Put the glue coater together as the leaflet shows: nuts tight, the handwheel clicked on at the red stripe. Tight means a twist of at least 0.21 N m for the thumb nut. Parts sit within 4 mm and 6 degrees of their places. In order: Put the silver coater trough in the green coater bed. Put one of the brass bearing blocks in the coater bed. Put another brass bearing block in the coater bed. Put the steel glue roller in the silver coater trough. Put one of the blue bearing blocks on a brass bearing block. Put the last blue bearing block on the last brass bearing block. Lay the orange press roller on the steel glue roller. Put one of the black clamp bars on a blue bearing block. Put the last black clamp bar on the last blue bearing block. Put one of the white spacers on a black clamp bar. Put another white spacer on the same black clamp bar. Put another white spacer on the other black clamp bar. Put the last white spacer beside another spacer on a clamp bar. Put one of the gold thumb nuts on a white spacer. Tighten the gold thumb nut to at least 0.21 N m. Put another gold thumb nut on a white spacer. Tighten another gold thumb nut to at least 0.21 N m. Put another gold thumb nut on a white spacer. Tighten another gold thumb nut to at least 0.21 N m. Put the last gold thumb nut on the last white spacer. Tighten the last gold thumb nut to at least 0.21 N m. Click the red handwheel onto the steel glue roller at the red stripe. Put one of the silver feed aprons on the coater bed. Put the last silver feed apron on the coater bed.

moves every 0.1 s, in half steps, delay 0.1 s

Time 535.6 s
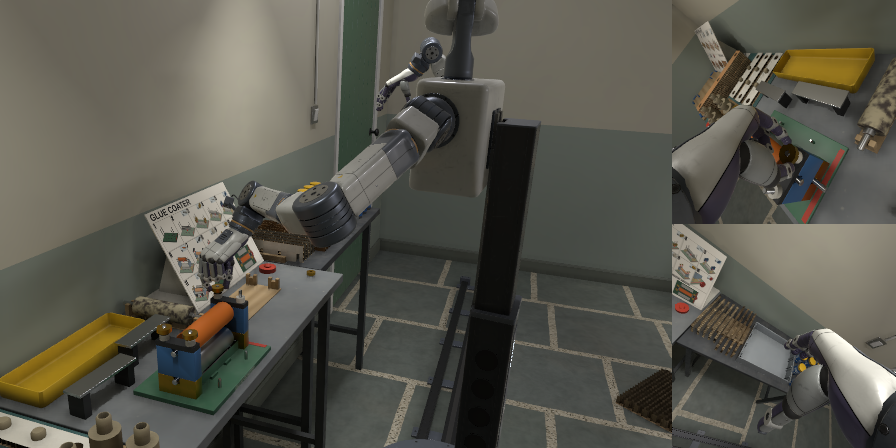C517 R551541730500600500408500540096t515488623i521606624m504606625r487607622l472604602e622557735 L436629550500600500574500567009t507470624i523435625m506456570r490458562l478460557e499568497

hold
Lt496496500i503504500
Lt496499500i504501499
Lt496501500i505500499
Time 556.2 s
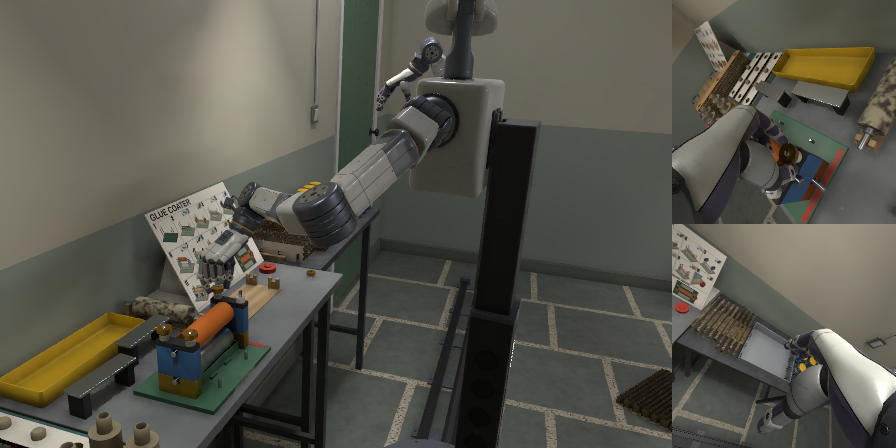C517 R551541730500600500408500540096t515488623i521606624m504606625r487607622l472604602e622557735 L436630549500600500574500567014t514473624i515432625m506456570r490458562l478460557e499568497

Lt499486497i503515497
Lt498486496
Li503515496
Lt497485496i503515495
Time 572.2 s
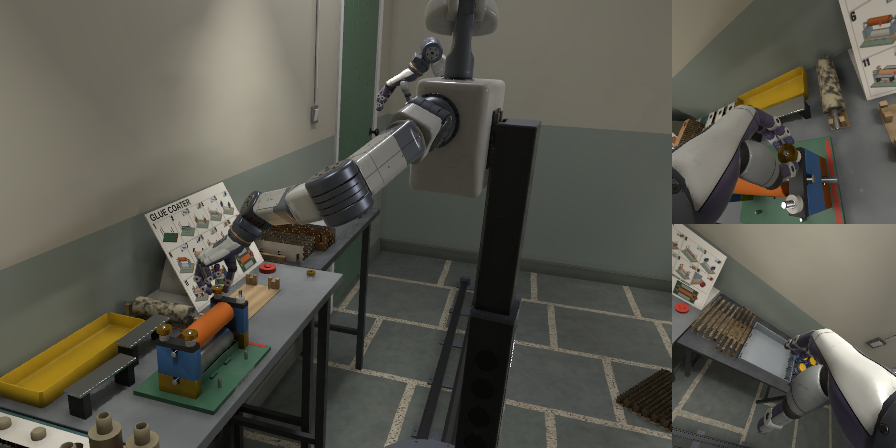C517 R551541730500600500408500540096t515488623i521606624m504606625r487607622l472604602e622557735 L436631549500600500600500504019t516471624i525436625m506437625r490457556l478459551e505554486

L499498501501520501500
L499498501500520500500
L499498501500518500500
L499498501500518500500
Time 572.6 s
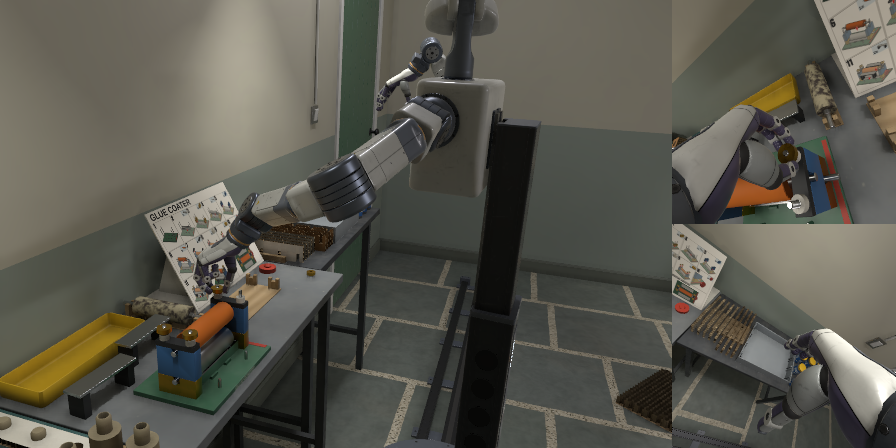C517 R551541730500600500408500540096t515488623i521606624m504606625r487607622l472604602e622557735 L436631549500600500600500490019t516471624i525437625m506437625r490457556l478459551e506551484

L499498501500518500500
L499498501500520500500
L499498501500520500500
L499498501500518500500
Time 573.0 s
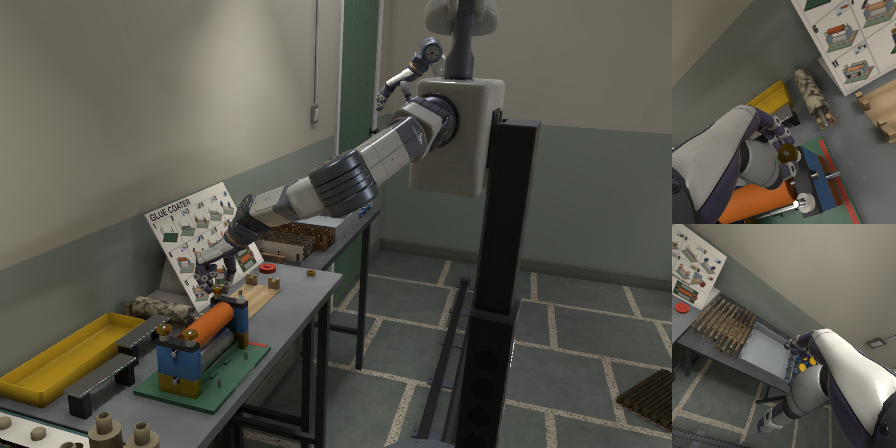C517 R551541730500600500408500540096t515488623i521606624m504606625r487607622l472604602e622557735 L436631549500600500597500476019t516471624i525437625m506437625r490457556l478459551e507549483

L499498501500518500500
L500498503501520501500
L500498503501520501500
L499500501500518500500
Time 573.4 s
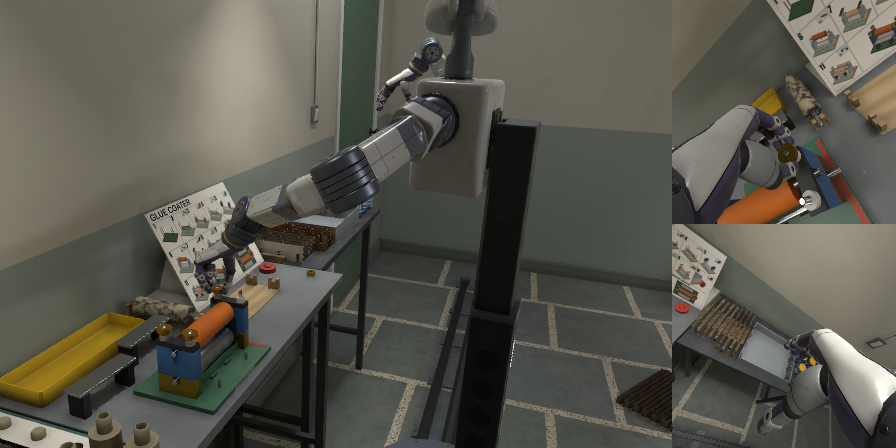C517 R551541730500600500408500540096t515488623i521606624m504606625r487607622l472604602e622557735 L436631549500600500593500463019t516471624i525437625m506437625r490457556l478459551e507547483

L500500503500518500500
L500498503500520500500
L500500503501520499500
L500498503501520499500t501470488
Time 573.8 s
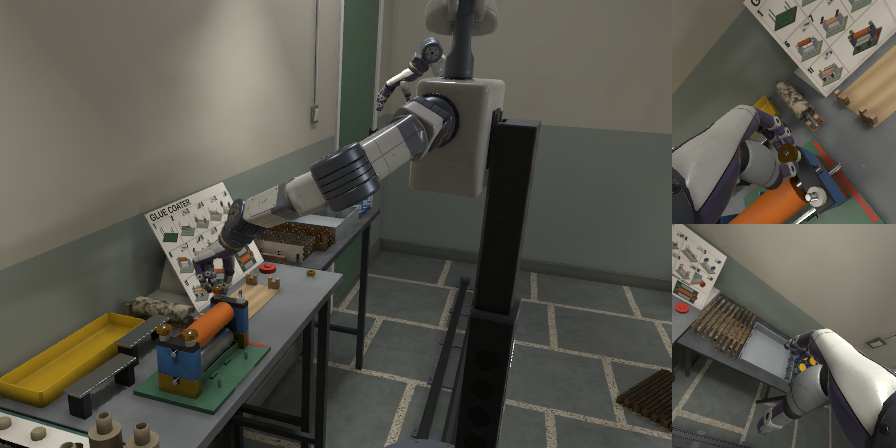C517 R551541730500600500408500540096t515488623i521606624m504606625r487607622l472604602e622557735 L436631549500600500587500451019t516471624i525437625m506437625r490457556l478459551e507546482

L501498501500518500500
L501498501500518500500
L501498501500520500500
L500498503500520500500
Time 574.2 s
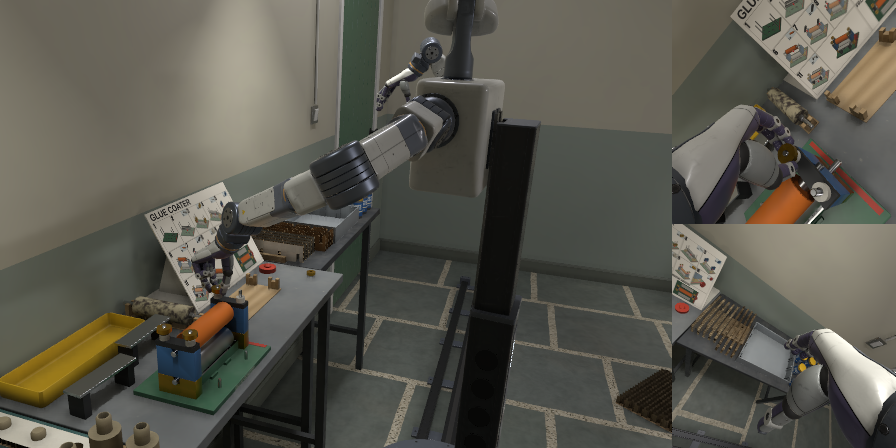C517 R551541730500600500408500540096t515488623i521606624m504606625r487607622l472604602e622557735 L436631549501600500579500439019t515471624i525437625m506437625r490457556l478459551e507546482

L500498503501518501500
L501498501501518501500
L501498501500520500500
L501498501499520499500
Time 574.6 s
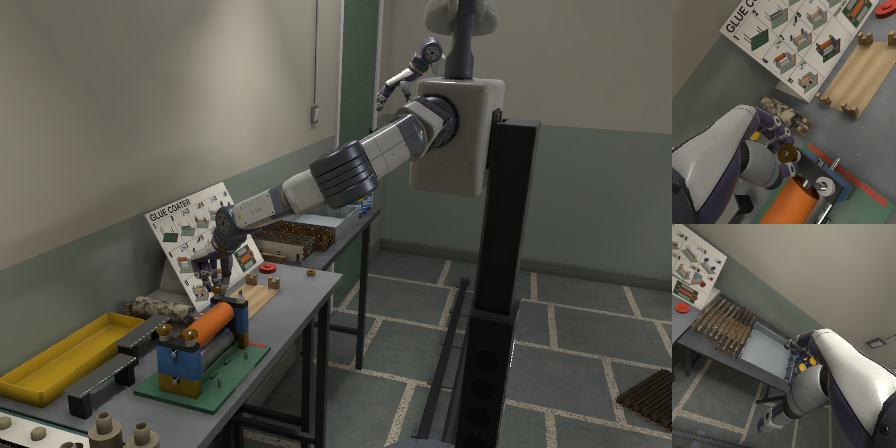C517 R551541730500600500408500540096t515488623i521606624m504606625r487607622l472604602e622557735 L436631549500600501570500429019t515471624i525437625m506437625r490457556l478459551e506546483

L501498501500520500500
L501498501500520500500
L501498501500518500500
L501498501500518500500
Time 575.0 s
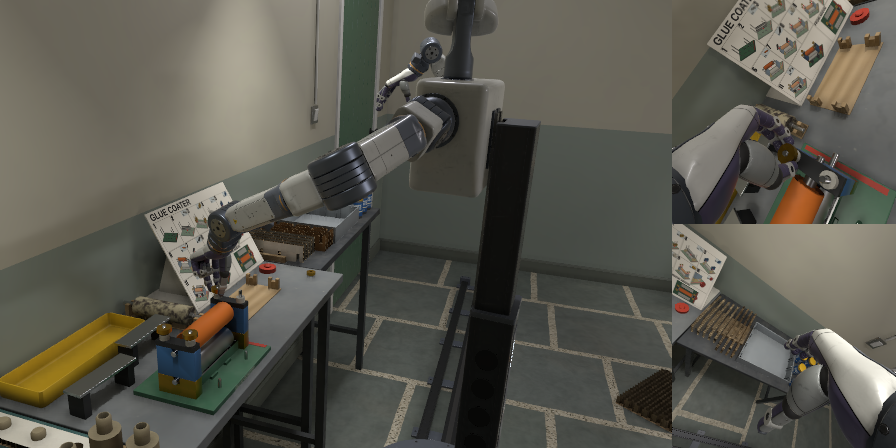C517 R551541730500600500408500540096t515488623i521606624m504606625r487607622l472604602e622557735 L436631549500600500559500420019t515471624i525437625m506437625r490457556l478459551e506547483

L501498501500520500500t503469488i496517494
L501498501500520500500
L501498501500520500500
L501498501500520500500
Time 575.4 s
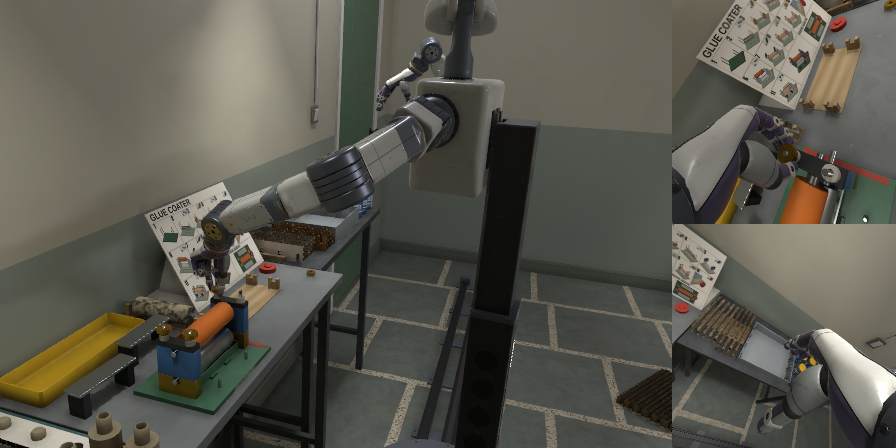C517 R551541730500600500408500540096t515488623i521606624m504606625r487607622l472604602e622557735 L436631549500600500547500412020t515471624i523436625m505437625r490457556l478459551e505548484

L501498501500518500500
L501498501500518500500
L501498501500520500500e491502506
L501498501500518500500
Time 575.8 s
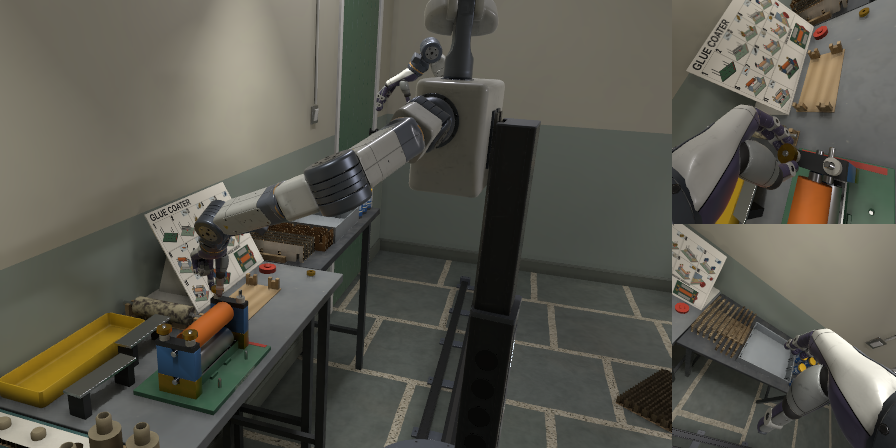C517 R551541730500600500408500540096t515488623i521606624m504606625r487607622l472604602e622557735 L436631549500600500535500406020t515471624i523436626m505437625r490457556l478459551e504550485

L501498501500512500500
hold
hold
L501498501500506500500
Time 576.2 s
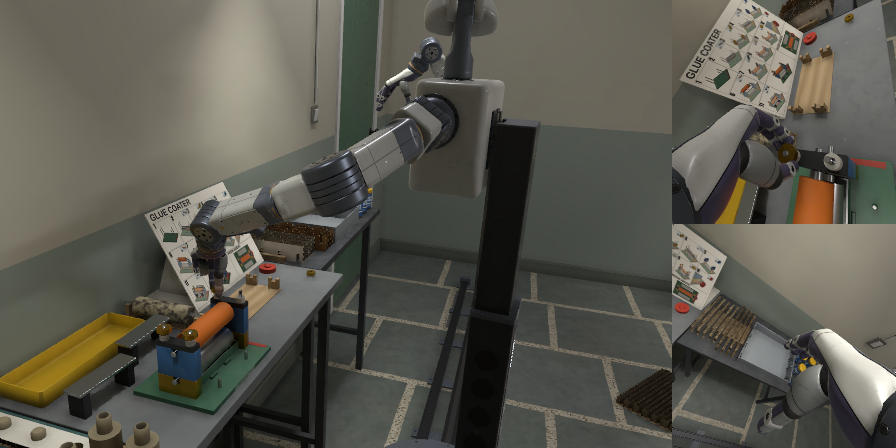C517 R551541730500600500408500540096t515488623i521606624m504606625r487607622l472604602e622557735 L436631549500600500530500405020t516471624i523436626m505437625r490457556l478459551e503550486

L501498501500514500500
L501498501500516500500
L501498501500516500500t501469488m501513495
L501498501500516500500
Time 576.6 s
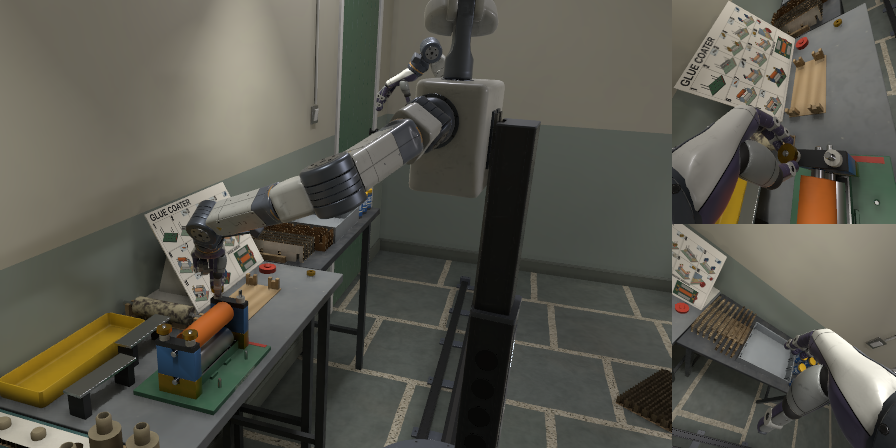C517 R551541730500600500408500540096t515488623i521606624m504606625r487607622l472604602e622557735 L436631549500600500520500402020t516471624i523436626m505437625r490457556l478459551e502552487

L500498503500518500500
L501498501500518500500
L503498503500516500500t500470488m500512495
L501500501500516500500
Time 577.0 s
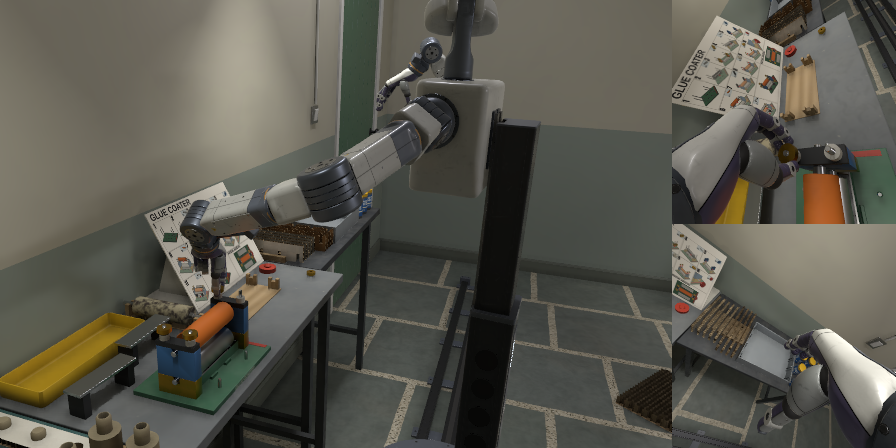C517 R551541730500600500408500540096t515488623i521606624m504606625r487607622l472604602e622557735 L436631549500600501508500400020t516472624i523436626m506437625r490457556l478459551e501554488

L501500501500518500500
L501498501500518500500
L501498501500516500500t499471488i498517494
L501500501500516500500
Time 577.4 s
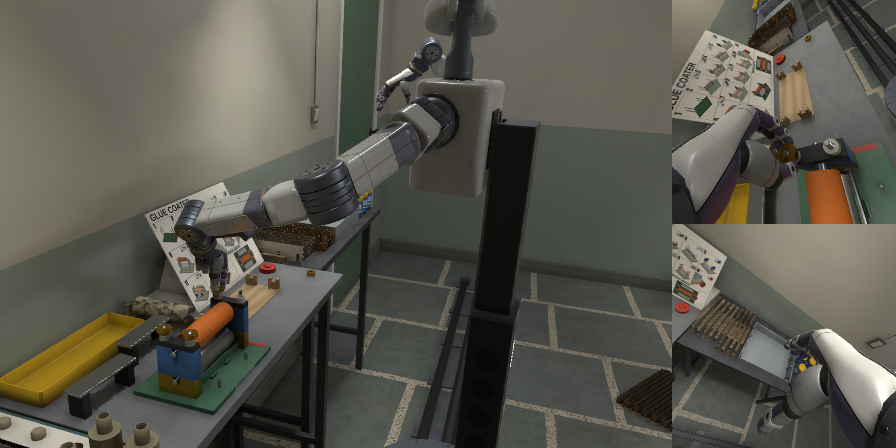C517 R551541730500600500408500540096t515488623i521606624m504606625r487607622l472604602e622557735 L436631549500600501496501400020t516472624i524436625m506437625r490457556l478459551e499556490

L501500501500518500500
L501498501500518500500
L503500503500516500500
L503500503499516499500
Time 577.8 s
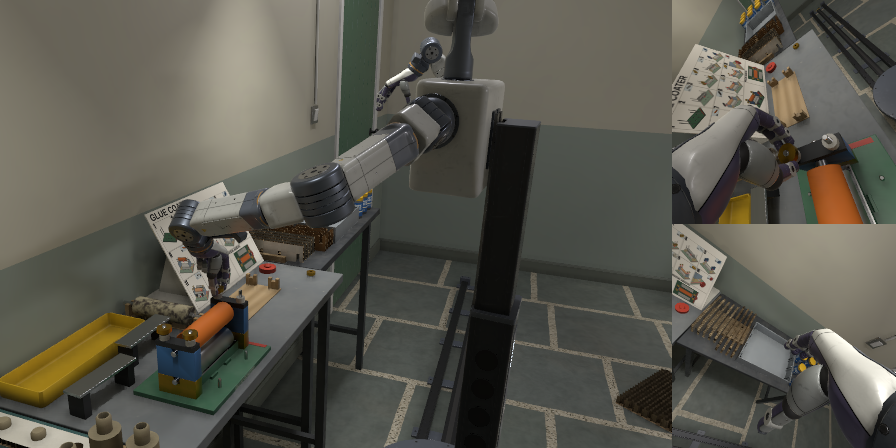C517 R551541730500600500408500540096t515488623i521606624m504606625r487607622l472604602e622557735 L435631550500600501485501401020t516472624i525437625m506437625r490457556l478459551e497557492

L504500501499518499500
L504500501500514500500
L504500501500510500500
hold
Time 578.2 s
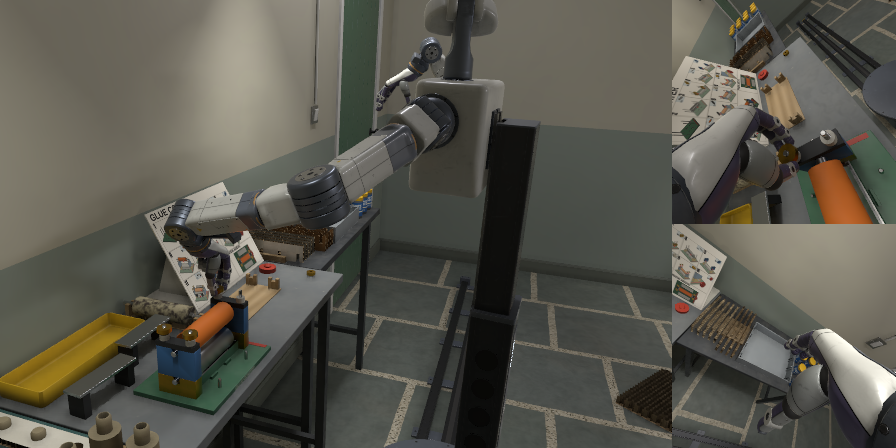C517 R551541730500600500408500540096t515488623i521606624m504606625r487607622l472604602e622557735 L436631550500600501475501403020t516472624i524437625m506437625r490457556l478459551e496559494

L503500500499506499500
L503500500499508499500
Lt498470488
L504500501499506501500
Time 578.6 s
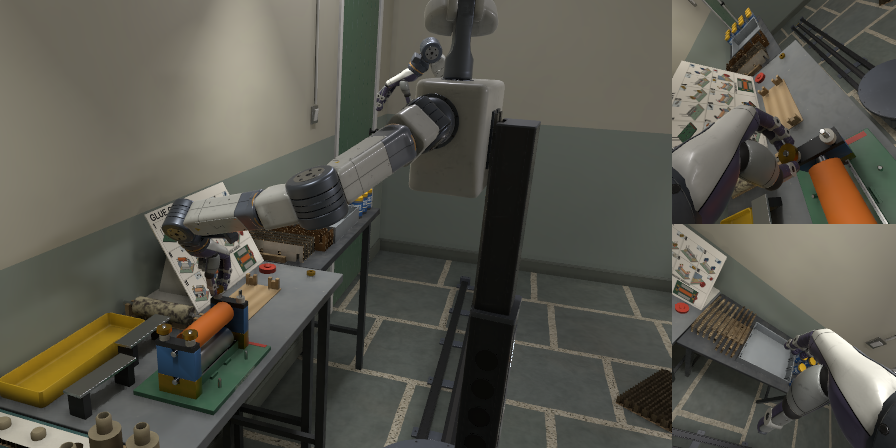C517 R551541730500600500408500540096t515488623i521606624m504606625r487607622l472604602e622557735 L435631550501600501472501404020t517472624i524437625m506437625r490457556l478459551e495559495

L503500500500508500500
L503500500500508500500
L503498500500506500500
L503498500500506500500
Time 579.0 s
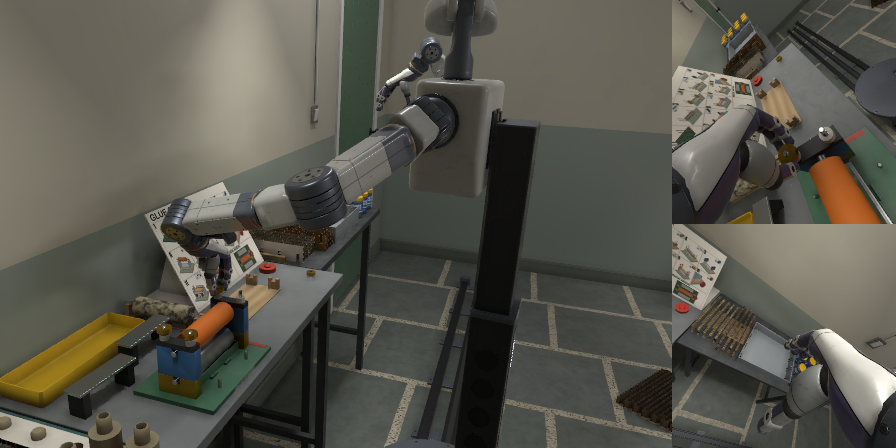C517 R551541730500600500408500540096t515488623i521606624m504606625r487607622l472604602e622557735 L436631550500600501468501405020t517472624i524437625m506437625r490457556l478459551e495559496

L503498500499506499500
L503498500499506499500
L503500500500506500500
L503498500499508501500
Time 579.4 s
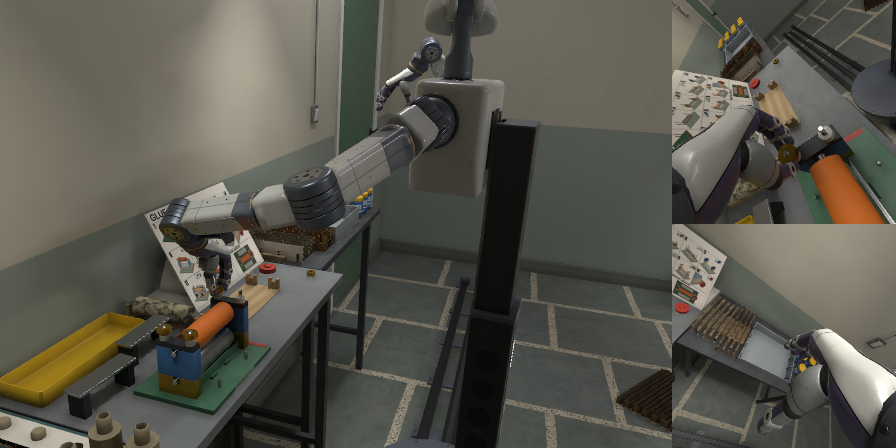C517 R551541730500600500408500540096t515488623i521606624m504606625r487607622l472604602e622557735 L436631550500600501465501406020t517472624i524437625m506437625r490457556l478459551e494560496

L503498500499508501500t496470488
L503498500499508499500
L503498500499508499500
L503500500500510500500
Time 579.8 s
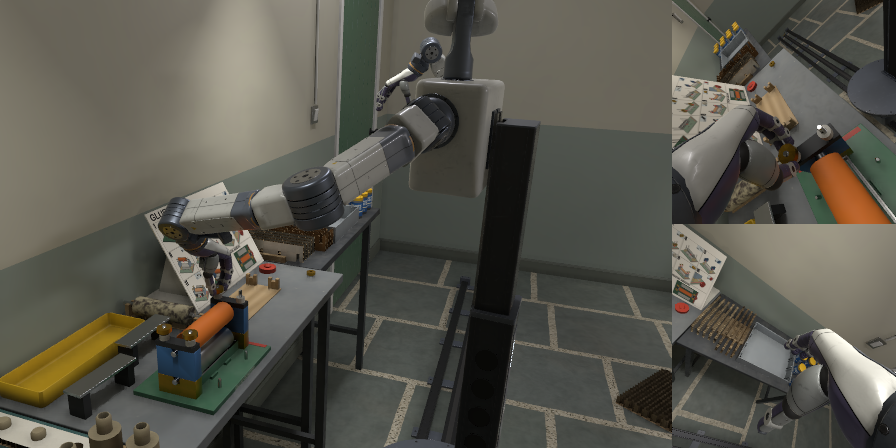C517 R551541730500600500408500540096t515488623i521606624m504606625r487607622l472604602e622557735 L436631550500600500460501408020t517472624i524437625m506437625r490457556l478459551e493560497

L503498500500514500500
L503498500500518500500
L501498501500518500500
L500498503500518500500
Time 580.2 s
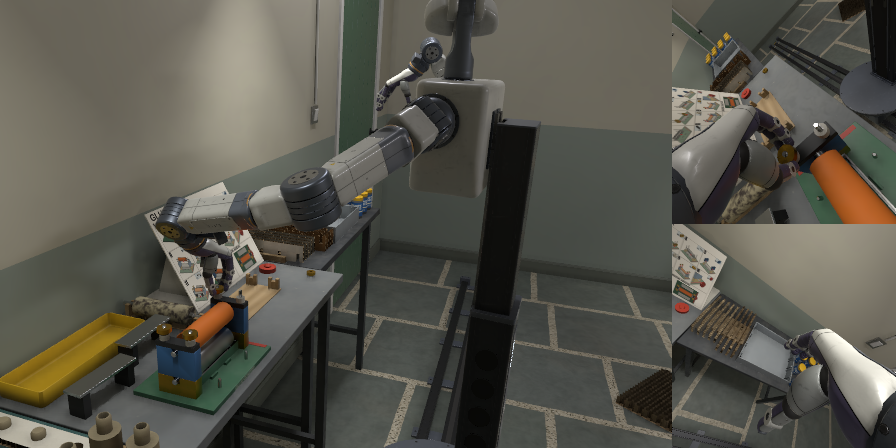C517 R551541730500600500408500540096t515488623i521606624m504606625r487607622l472604602e622557735 L436631549500600501451501413019t516472624i524438625m507437625r490457556l478459551e492561499

L500498503500518500500
L500498503500518500500
L500500503500516500500t494470488i497514495
L500500503499510501500
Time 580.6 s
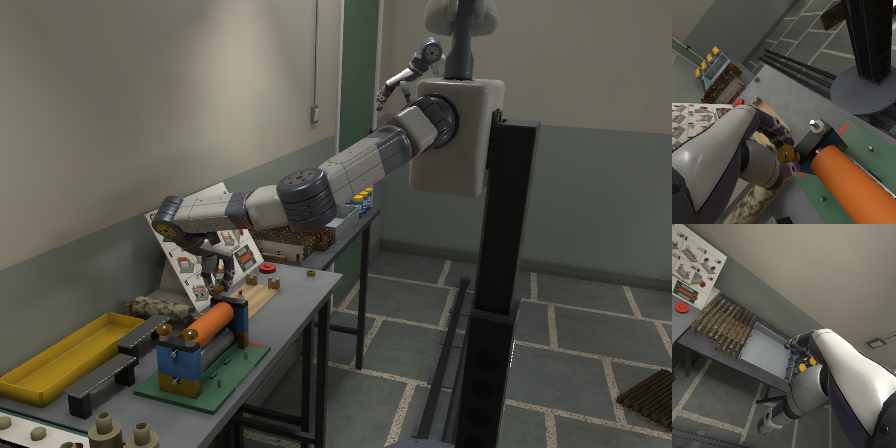C517 R551541730500600500408500540096t515488623i521606624m504606625r487607622l472604602e622557735 L436631549501600501441501419019t517472624i523438625m507437625r490457556l478459551e490562502

hold
L499498501500502500500
hold
hold
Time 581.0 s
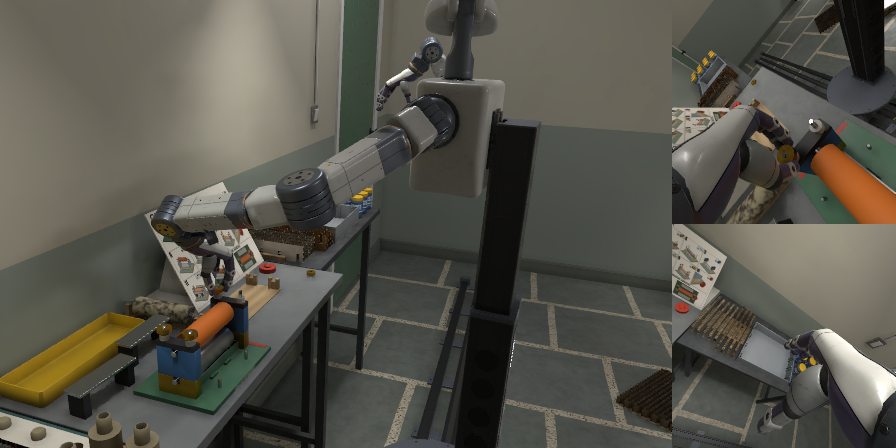C517 R551541730500600500408500540096t515488623i521606624m504606625r487607622l472604602e622557735 L436631549501600501440501420019t517472624i522438625m507437625r490457556l478459551e489562502

L500498503500508500500
L500498503500514500500
L500500503500516500500
L499500501499518501500t493469488
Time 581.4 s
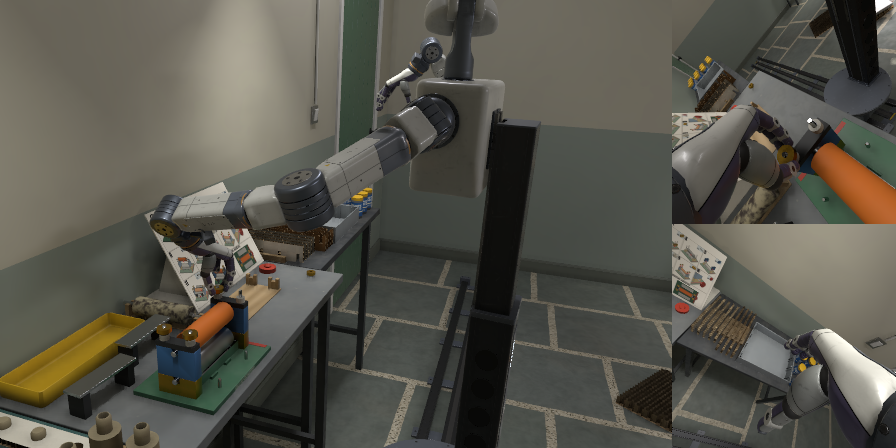C517 R551541730500600500408500540096t515488623i521606624m504606625r487607622l472604602e622557735 L436631549501600501434501425019t517472624i522438625m507437625r490457556l478459551e488563504

L500498503499518501500
L500498503500516500500
L500500503500512500500
L499500504500508500500t491470488i499514495
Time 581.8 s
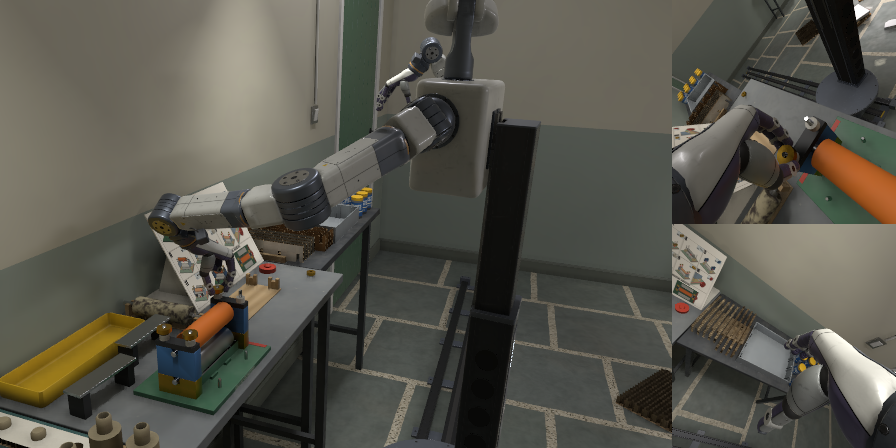C517 R551541730500600500408500540096t515488623i521606624m504606625r487607622l472604602e622557735 L436631549501600500427501431019t517472624i522438625m507437625r490457556l478459551e487563506

L500498503500508500500e494494506
L500498503500508500500
L499500504500508500500
Lt490471488i499513495
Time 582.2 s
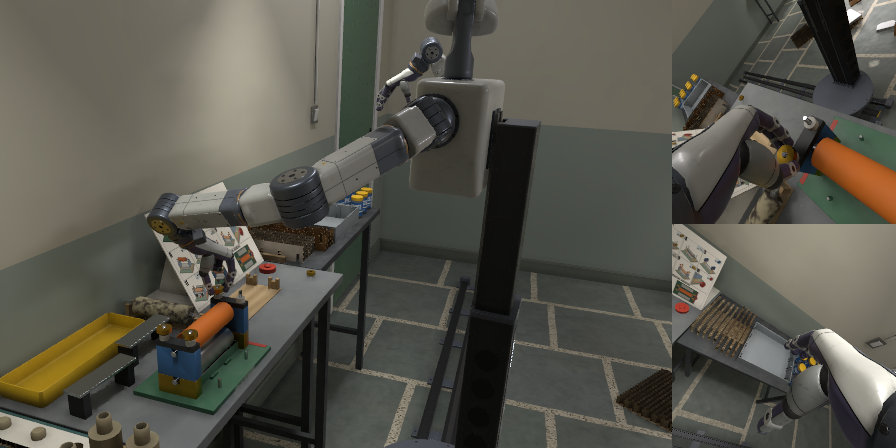C517 R551541730500600500408500540096t515488623i521606624m504606625r487607622l472604602e622557735 L436631549501600500425501434019t517472624i523438625m507437625r490457556l478459551e486562507

L500500500500500500500
hold
hold
hold
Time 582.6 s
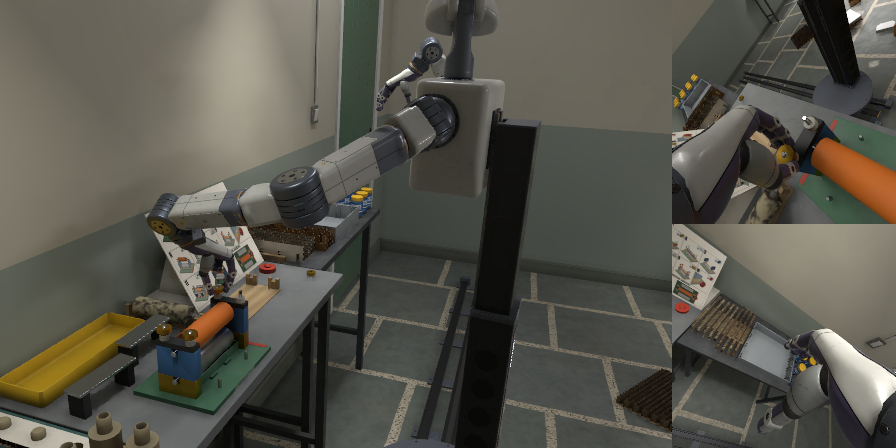C517 R551541730500600500408500540096t515488623i521606624m504606625r487607622l472604602e622557735 L436631549501600500425501434019t516472624i524439625m507436626r490457556l478459551e486562506

L500500503
Lt493473489i498511496m500512495
Lt495487496i499505498m500506498
Lt500501500i500499500m500499500
Lt500502500i500498500m500498500
Lt499504500i500496500m500496500
Lt498510500i500488500m500488500r500502502l500501501
Lt497511499i500488500r500501504l500501503
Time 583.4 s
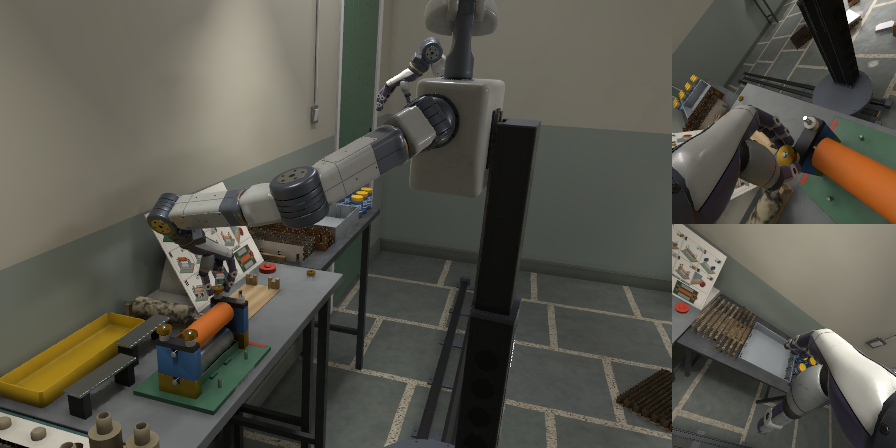C517 R551541730500600500408500540096t515488623i521606624m504606625r487607622l472604602e622557735 L436631549501600500425501434027t517476625i524435625m507433626r490457556l478459551e486562507

Lt498507500r501503504l501503504
Lt499501500m500498500r500501506l501501505
Li499499500r500501503
Lt500498500r500500502l500500503
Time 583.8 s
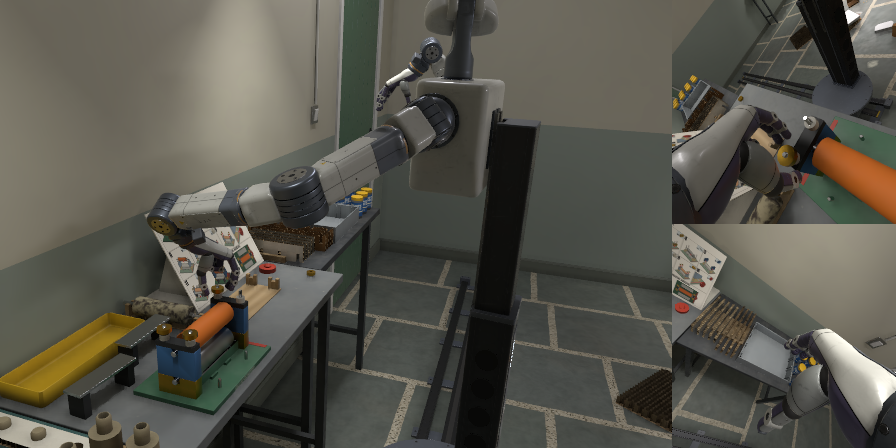C517 R551541730500600500408500540096t515488623i521606624m504606625r487607622l472604602e622557735 L436631549501600500425501434045t515484624i524424625m507423626r490460562l479461556e486562507

Lr500500502
Ll500500502
L500492500r500500502
L500480500r500500502
L501468504
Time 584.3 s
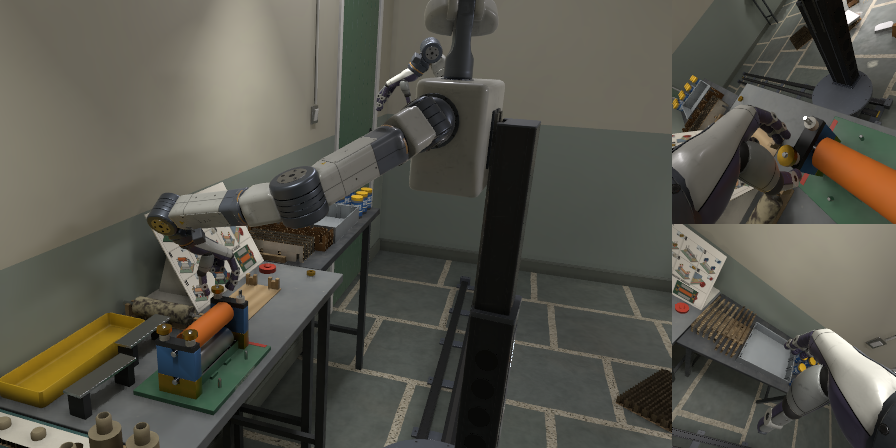C517 R551541730500600500408500540096t515488623i521606624m504606625r487607622l472604602e622557735 L436630549501600500425501434044t515483624i523424625m507423626r490460565l478461559e486562506

L503460509500498500500
L507464513500490500500
L508476517500478500500
L511490523500470500500
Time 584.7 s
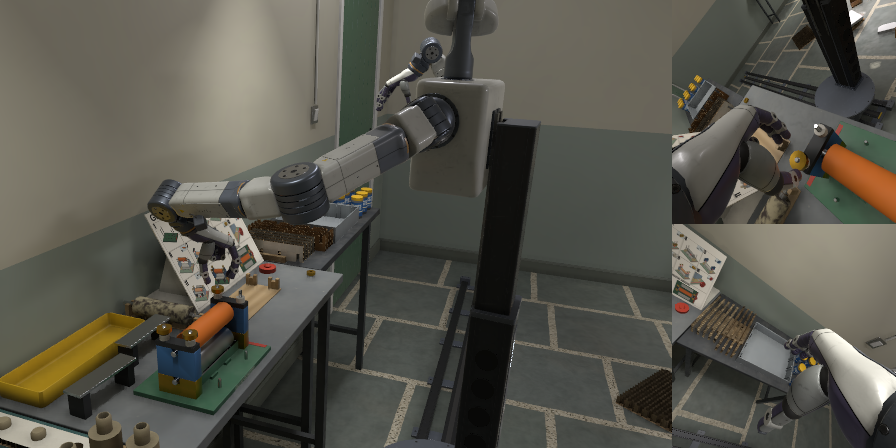C517 R551541730500600500408500540096t515488623i521606624m504606625r487607622l472604602e622557735 L437622551501600500428501431044t515483624i523424625m507423626r490460566l478461559e488559503

L512494527500464500500
L514498531500462500500
L512498533500462500500
L512500533500462500500
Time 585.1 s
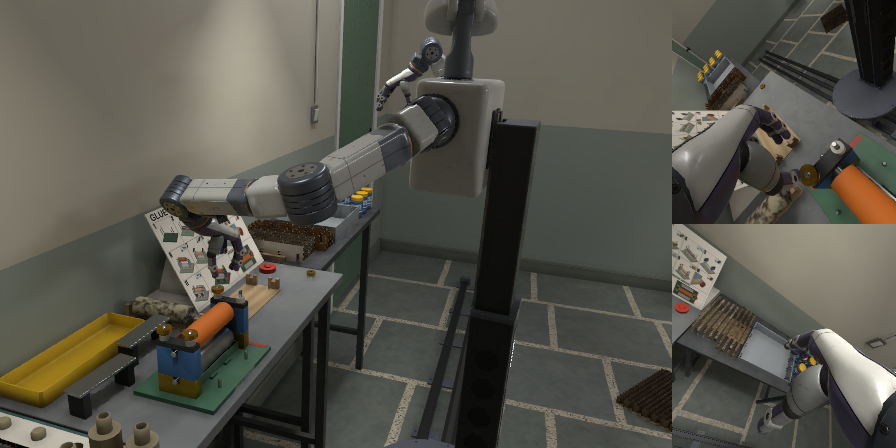C517 R551541730500600500408500540096t515488623i521606624m504606625r487607622l472604602e622557735 L440621558500600500448500414044t515483624i523424625m507423626r490460566l478461559e492558498

L512500533500462500500
L512500533501462501500
L512500533501464501500
L512500533500462500500e513484482
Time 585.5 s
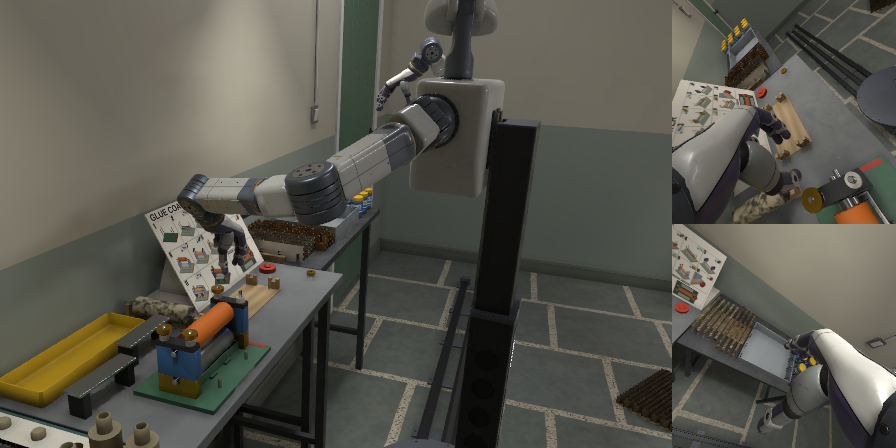C517 R551541730500600500408500540096t515488623i521606624m504606625r487607622l472604602e622557735 L442621564500600500474500403044t515483624i523424625m507423626r490460566l478461559e496557494

L512500533500462500500
L512500533501462501500
L517502534501462501500
L515502536500462500500
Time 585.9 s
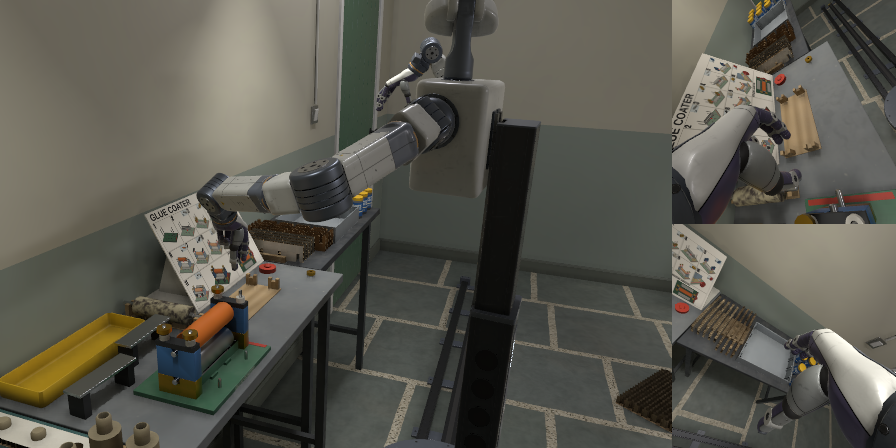C517 R551541730500600500408500540096t515488623i521606624m504606625r487607622l472604602e622557735 L445621571500600500502500400044t515483624i523424625m507423626r490460566l478461559e498554491

L518504538500462500500
L522508548500462500500
L526510558500462500500
L530510565500462500500
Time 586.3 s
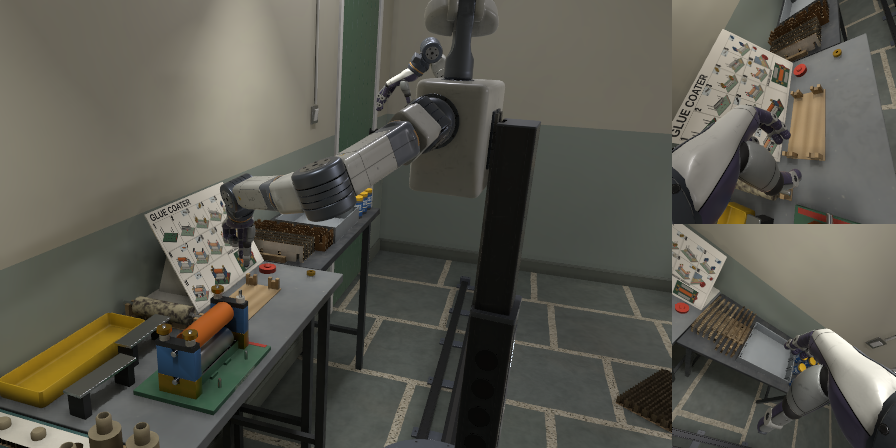C517 R551541730500600500408500540096t515488623i521606624m504606625r487607622l472604602e622557735 L449623580500600499529499404044t515483624i523424625m507423626r490460566l478461559e497555492

L532512567500462500500
L532516564500462500500
L532516567501462501500
L530514565501462501500
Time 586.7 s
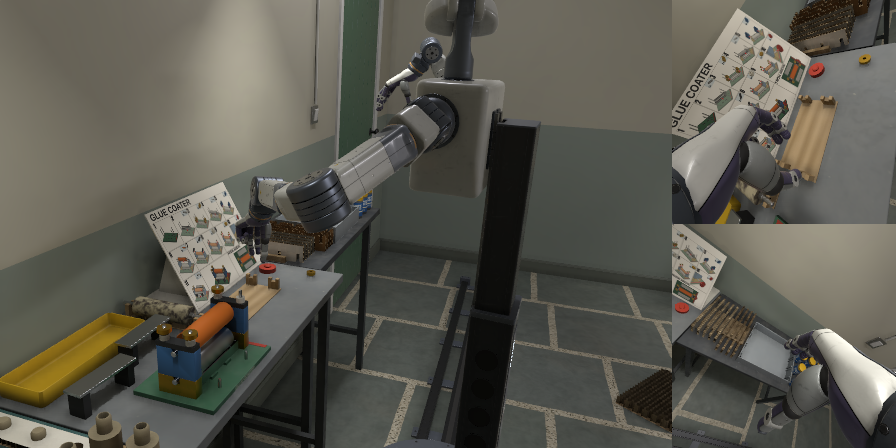C517 R551541730500600500408500540096t515488623i521606624m504606625r487607622l472604602e622557735 L456625594501600499553499415044t515483624i523424625m507423626r490460566l478461559e495565498

L530514568500460500500
L530516568500460500500
L530516568500462500500
L530516568499462501500
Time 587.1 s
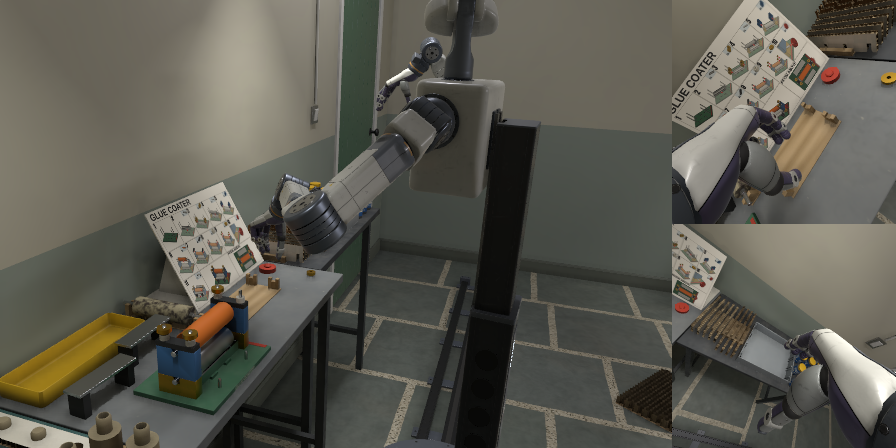C517 R551541730500600500408500540096t515488623i521606624m504606625r487607622l472604602e622557735 L463629609501600500575500434044t515483624i523424625m507423626r490460566l478461559e494581512

L530516568499462501500e502564591
L532518575500464500500e505560599
L534518581500466500500e510558608
L539522588499468501500e517554618
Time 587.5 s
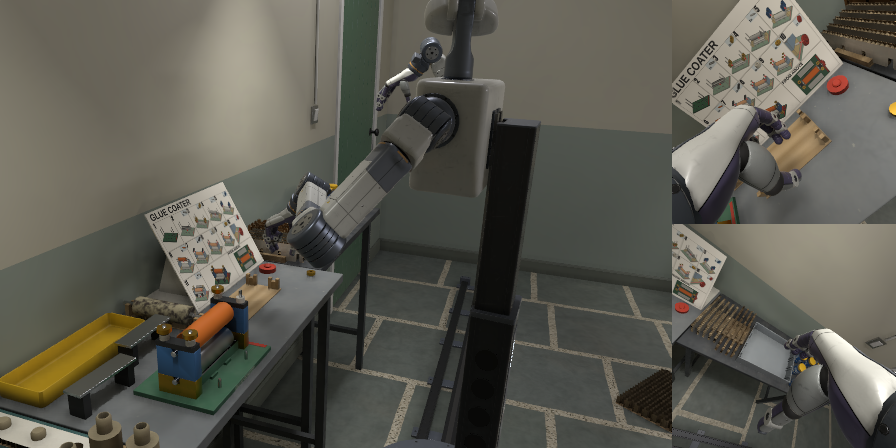C517 R551541730500600500408500540096t515488623i521606624m504606625r487607622l472604602e622557735 L469632624501600500590500457044t515483624i523424625m507423626r490460566l478461559e495594533

L539522594499470501500e523546620
L540522595500470500500e528538623
L540522592500468500500e534528621
L539526588500468500500e538520616
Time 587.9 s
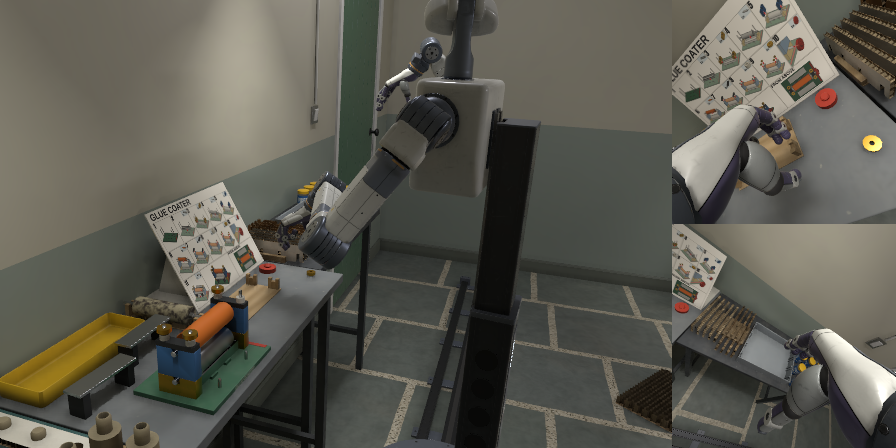C517 R551541730500600500408500540096t515488623i521606624m504606625r487607622l472604602e622557735 L477637643501600500598499478044t515483624i523424625m507423626r490460566l478461559e501602558

L536532588500468500500e544512614
L530544574500474500500e543508592
L522556557500484500500e535504564
L514560534e519500537
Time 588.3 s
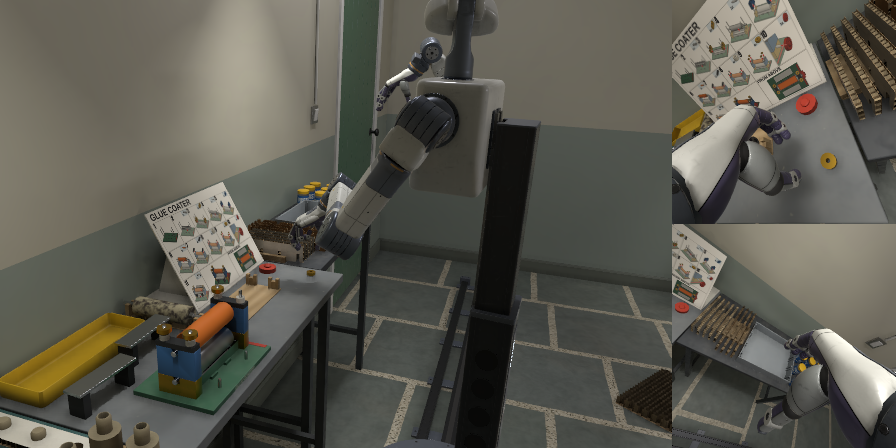C517 R551541731500600500408500540096t515488623i521606624m504606625r487607622l472604602e622557735 L484645660501600500600499499044t515483624i523424625m507423626r490460566l478461559e509604578

L508554520e501494518
L506544509501500501500e491492508
L501532504e491492506
L500520503e494494503
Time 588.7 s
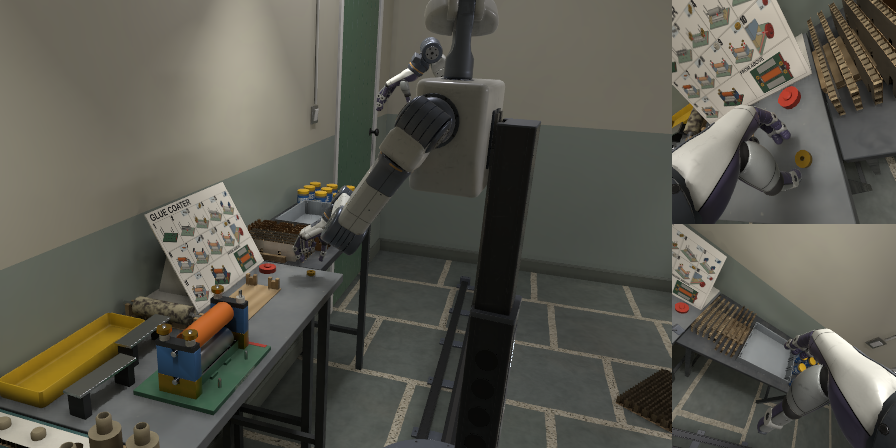C517 R551541730500600500408500540096t515488623i521606624m504606625r487607622l472604602e622557735 L486656664500600500600500501044t515483624i523424625m507423626r490460566l478461559e509603581

hold
hold
hold
hold
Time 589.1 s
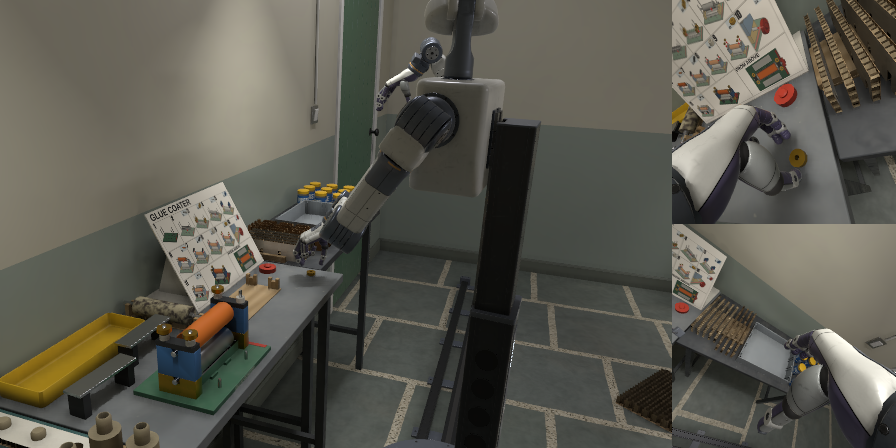C517 R551541730500600500408500540096t515488623i521606624m504606625r487607622l472604602e622557734 L486657664500600500600500501044t515483624i523424625m507423626r490460566l478461559e509602581

Lt500501500i500498501m499502499
Lt500508501i499490502m499513493
Lt500518501i496481501m498528476
Lt500523499i493476498m500527462
Lt500521497i494482497m503517461
